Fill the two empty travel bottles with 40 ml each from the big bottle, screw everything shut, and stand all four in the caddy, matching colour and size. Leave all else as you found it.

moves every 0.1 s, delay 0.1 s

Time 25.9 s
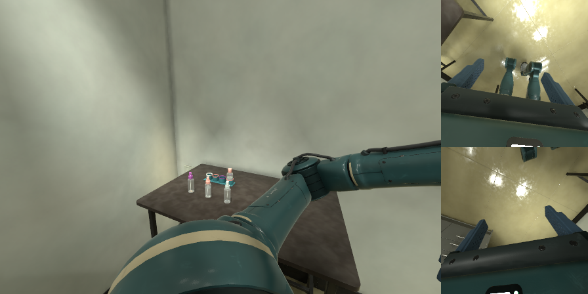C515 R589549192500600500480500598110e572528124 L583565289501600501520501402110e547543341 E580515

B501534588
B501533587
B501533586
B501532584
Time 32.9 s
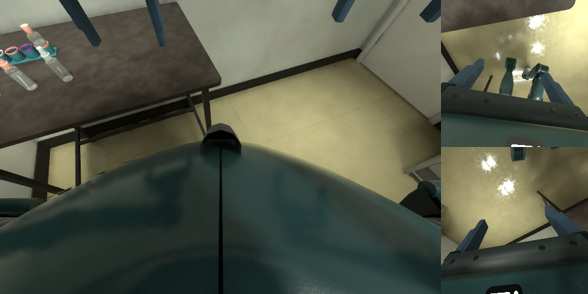C561 R559530314500600500400500503110e615510289 L464546330499600501600501497110e397525302 E500562

B485462418
B484462416
B483461414
B484460413
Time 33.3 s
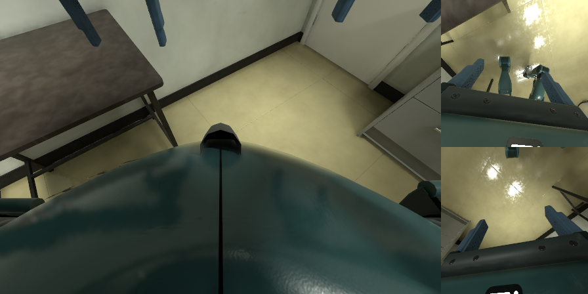C563 R560533312500600500400500504110e615512287 L465549329499600501600501496110e397527302 E500562

B484460413
B484460414
B484461414
B484461416
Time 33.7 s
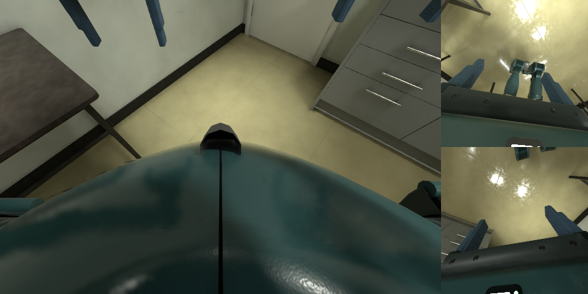C562 R558532316500600500400500504110e613511291 L463548333499600501600501496110e395526305 E500562

B484462418
B485463420
B486465423
B487467427
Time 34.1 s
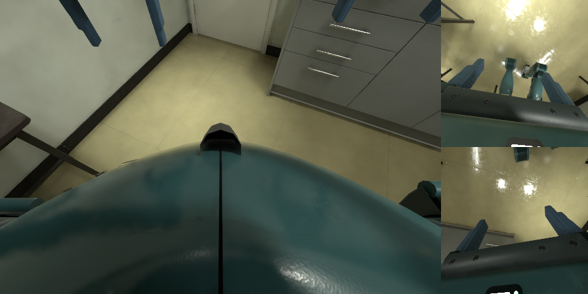C562 R560530312500600500400500503110e615510287 L465546328499600501600501496110e398525301 E500562

B487468431
B488470435
B490472440
B491475445
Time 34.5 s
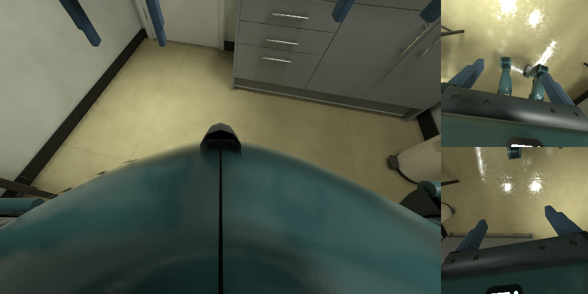C562 R558531313500600500400500503110e614510288 L463547329499600501600501497110e396526302 E500562

B492477450
B492479456
B494482463
B495486469
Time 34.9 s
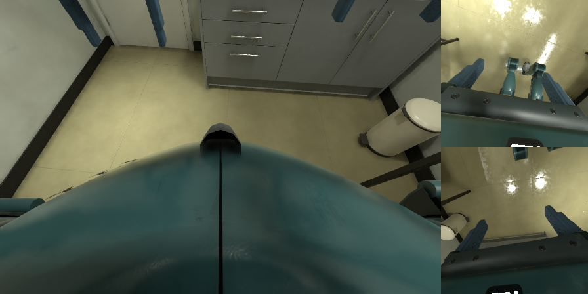C562 R557530312500600500400500502110e615510285 L462546327499600501600501497110e397525300 E500562

B496489475
B497492482
B498495490
B500498496
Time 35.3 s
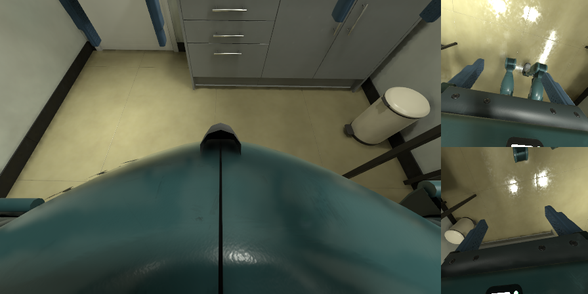C562 R559532312500600500400500502110e617511284 L463548327499600501600501498110e400527301 E500562

B502498496
B504495490
B506491483
B509488476
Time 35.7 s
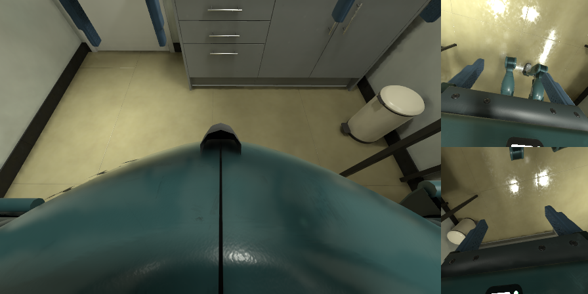C562 R559532312500600500400500502110e618511284 L464548328499600501600501497110e400527301 E500562

B511485470
B514482464
B516479458
B518477452
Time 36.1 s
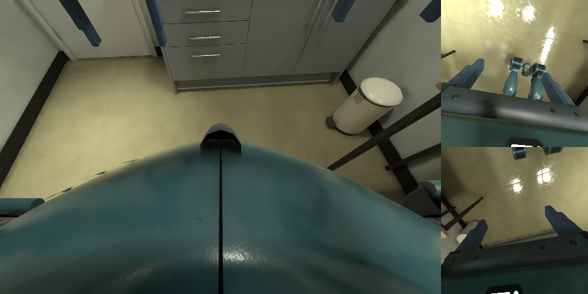C562 R555527314500600500400500503110e612506286 L460543330499600501600501496110e395522302 E500562

B519474446
B521471441
B523468437
B525466432
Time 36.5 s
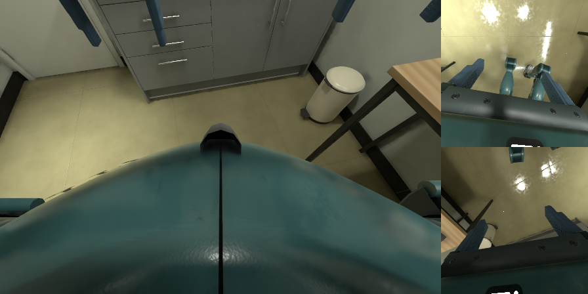C562 R556528314500600500400500503110e612507287 L461544331499600501600501496110e395522302 E500562

B526464428
B527462424
B528460422
B529459419
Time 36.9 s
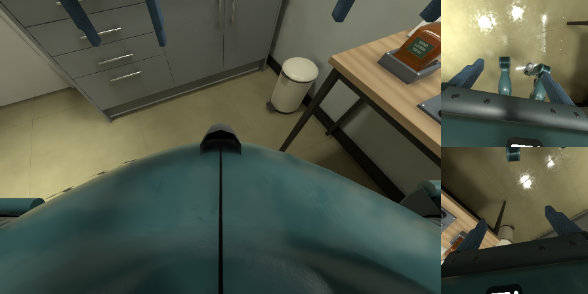C562 R559532313500600500400500504110e614511285 L464548330499600501600501495110e396526301 E500562

B530458417
B530457415
B530456415
B530456414
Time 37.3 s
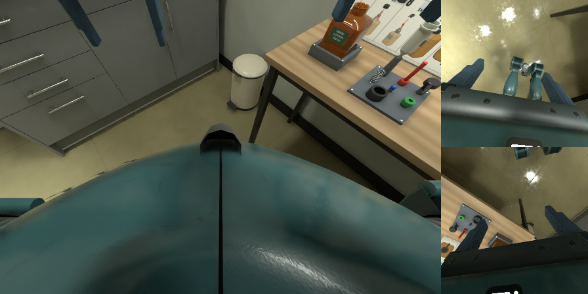C562 R560530315500600500400500504110e615509287 L465546332499600501600501495110e397525303 E500562

B531457414
B530457415
B530458416
B529458418
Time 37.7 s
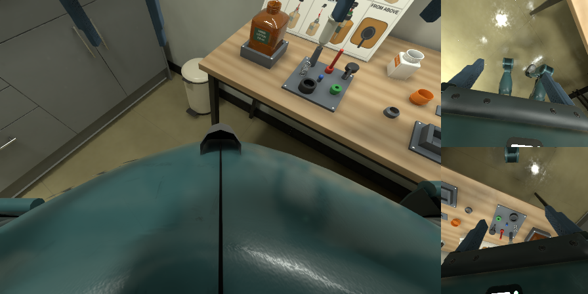C562 R558535313500600500400500505110e613514284 L464551331499600501600501494110e396529302 E500562

B529460420
B528461423
B527463425
B525464429
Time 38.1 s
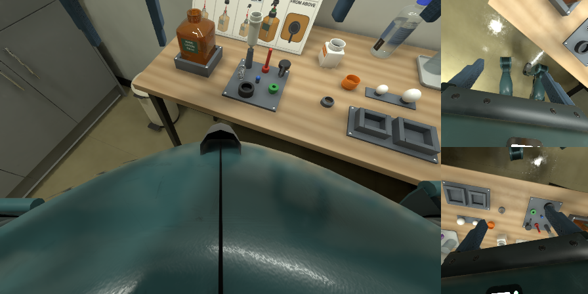C562 R560531313500600500400500505110e616510284 L466547330499600501600501495110e398525302 E500562

B524467434
B522469439
B521472443
B519474448
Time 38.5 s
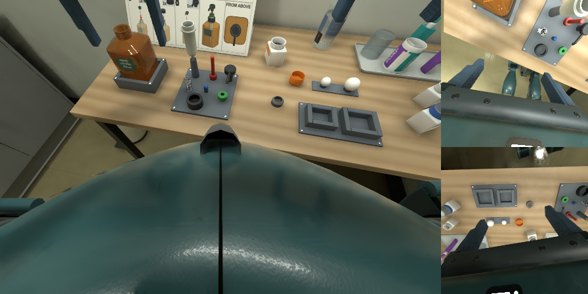C562 R556531314500600500400500504110e613511286 L462547331499600501600501495110e395526303 E500562

B517478454
B515481461
B513484467
B510486473
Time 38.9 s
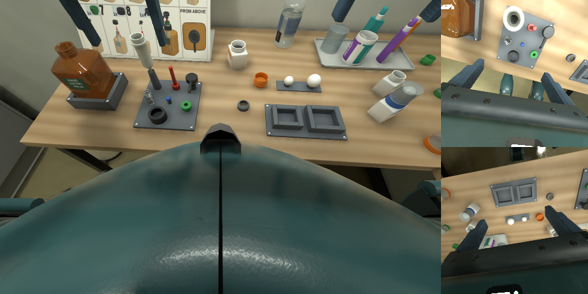C562 R558530316500600500400500502110e616509289 L463546331499600501600501498110e398524303 E500562

B508490479
B505493486
B503497493
hold
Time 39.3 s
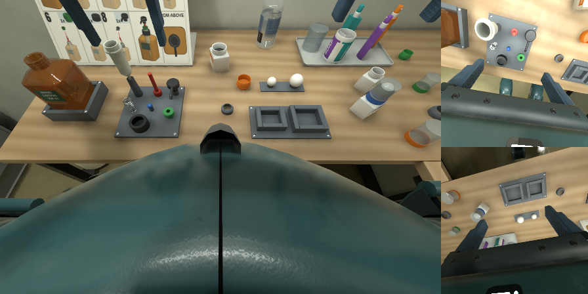C562 R559533315500600500400500502110e618512287 L464549330499600501600501497110e401527304 E500562

hold
hold
hold
hold
E498489
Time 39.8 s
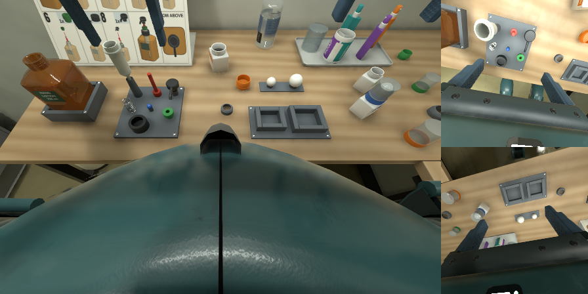C562 R559533315500600500400500502110e618512287 L464549330499600501600501497110e401527304 E500562

E494464
E489431
E485404
E484394
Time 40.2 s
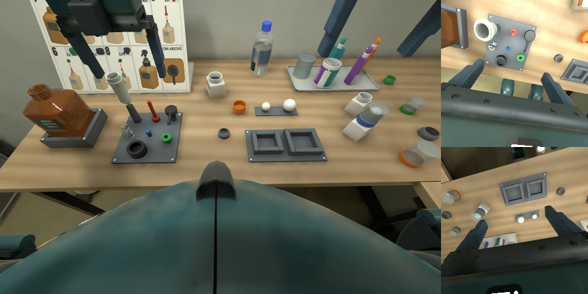C555 R552533313500600500400500499110e612513287 L457550326499600501600501500110e394528298 E499553

E485406
E490437
hold
hold
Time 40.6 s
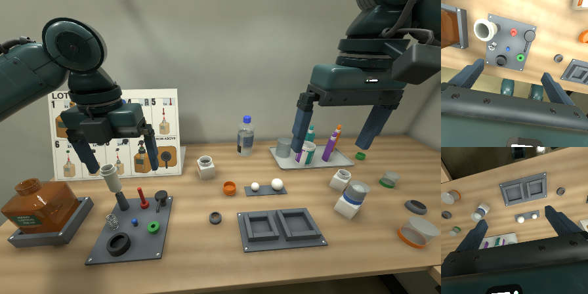C532 R550541312500600500400500491110e612520291 L453557317499600501600501508110e394535285 E495531

hold
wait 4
R499500500
R496501500499500502500
R491503500498501505500
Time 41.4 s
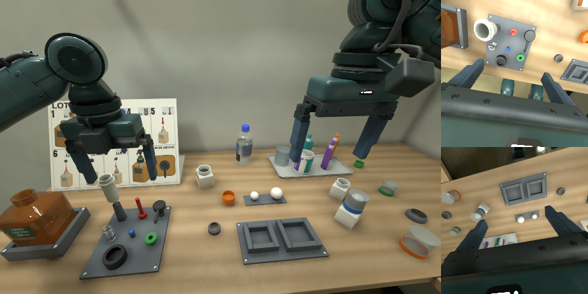C530 R549542312500600500400500491110e611521291 L453558317499600501600501509110e393536284 E495530

R486505499497502508500
R480505499496502510500e500502501
R475505499495503513500
R471504499493504515500
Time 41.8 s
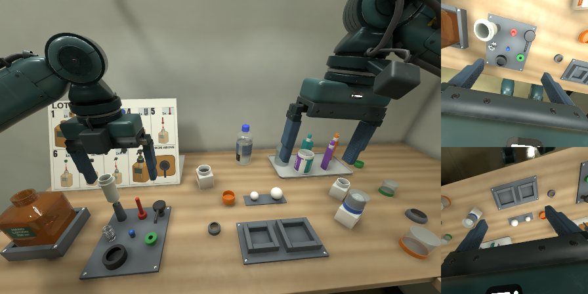C530 R543544312490599495401490493110e611522292 L453558317499600501600501509110e393536284 E495530

R467504498491505518500e499508504
R462501498490507520500e500508503
R460497499488509522500e500509503
R458494500486510523500e499510504
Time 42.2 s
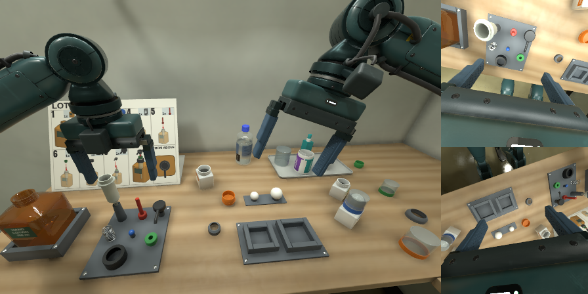C530 R530545311465593485406466503110e611525293 L453558317499600501600501509110e393536284 E495530

R456490503484512525500e499510504
R456485507483514526500e500513504
R458481512481517526500e500514504
R462477517479518527500e500513503
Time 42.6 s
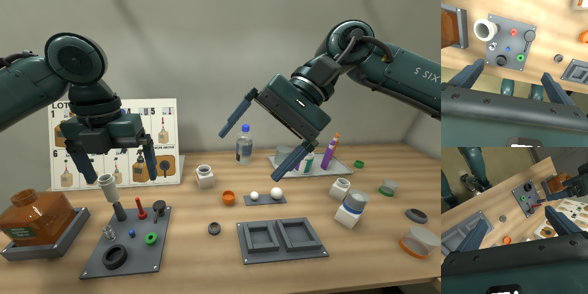C530 R511541312434571475425440529110e610529295 L453558317499600501600501509110e393536284 E495530

R466475523478519527500e500514503
R471475531477521527500e501515502
R477477538477523526500e500514502
R484481544477524525500e501514501
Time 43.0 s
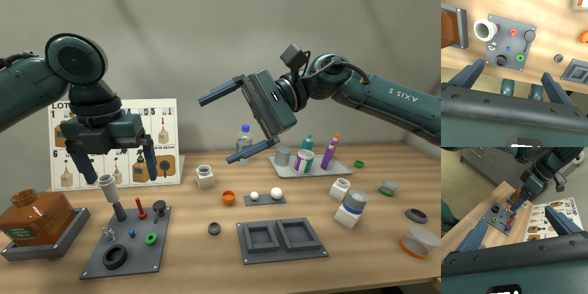C530 R496530321408533481463434565110e609535297 L453558317499600501600501509110e393536284 E495530

R491485547479524523500e501514501
R498493550480525521500e500512501
R505500552482526518500e501511500
R511509552483527515500e500511500
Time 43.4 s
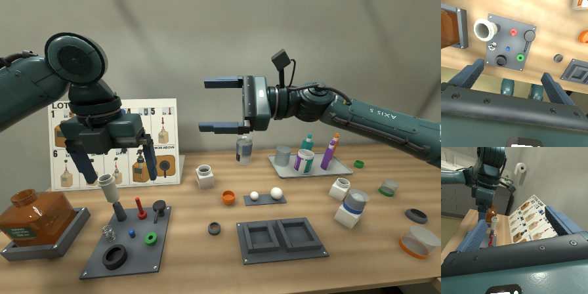C530 R491524340400499509509454588110e609540298 L453558317499600501600501509110e393536284 E495530

R516517551483528512500
R520525548483528509500
R525531543484527506500e501508499
R528536537485527504500e501510499
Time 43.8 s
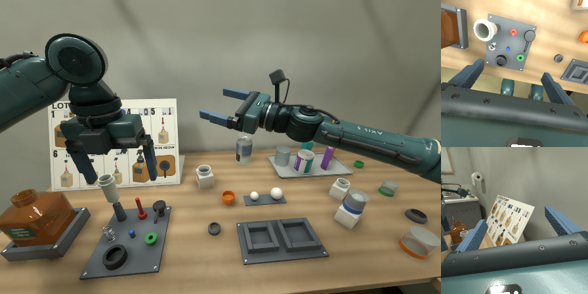C530 R497530362413490548549481585110e609544298 L453558317499600501600501509110e393536284 E495530

R530541532485526501500e501509499
R530543526486524499500e501507499
R531543520486522498500e501506499
R531543515486521497500e501506499
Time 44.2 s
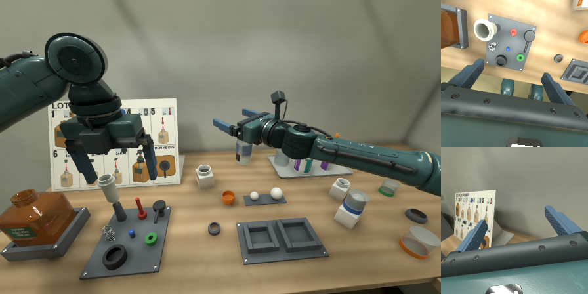C530 R509546376437501577577499563110e609548297 L453558317499600501600501509110e393536284 E495530

R529541510487519496500
R527537505489516495500
R524534502490514495500
R522528500491512495500
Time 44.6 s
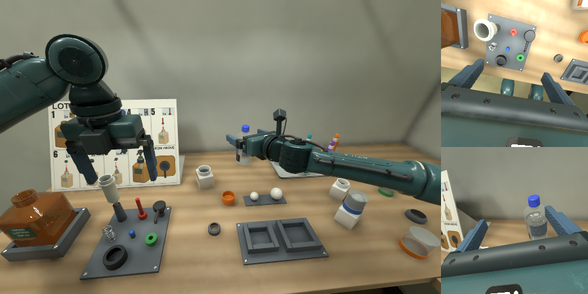C530 R521563381460519590592504540110e610550297 L453558317499600501600501509110e393537284 E495530

R517523498492510496500
R514518498494508497500
R510513498496505498500
R506508499497503499500
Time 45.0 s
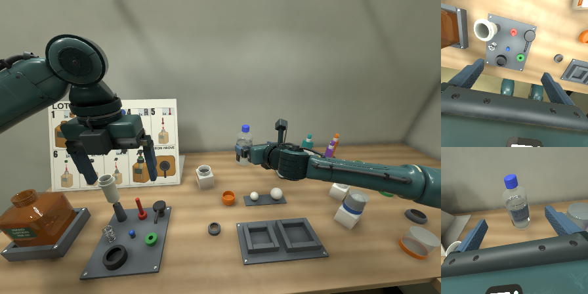C530 R528573381475531592597502526110e610551297 L453558317499600501600501509110e393537284 E495530

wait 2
R500500500
hold
R500500501
R499502505
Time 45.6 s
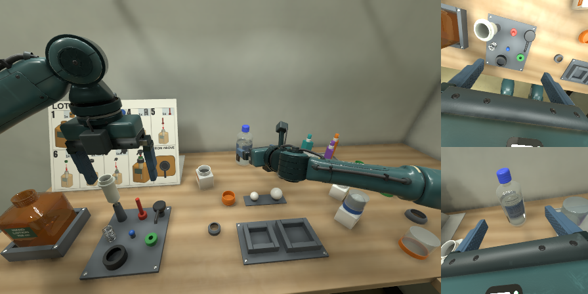C530 R530575381478534591597501523110e610551297 L453558317499600501600501509110e393537284 E495530

R497503510500499499500
R495505515
R494507519500498500500
R493509523
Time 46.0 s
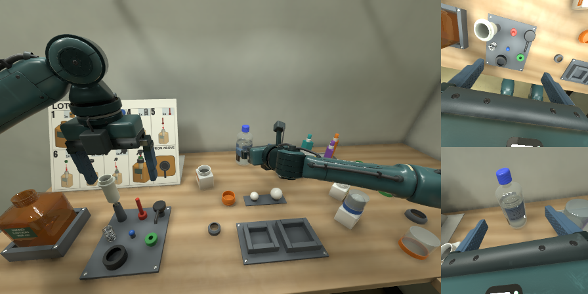C530 R529576385478534591597500524110e607551299 L453558317499600501600501509110e393537284 E495530

R493509525501498500500
R492509526501498500500
R493510525500498500500
R493510523500498500500
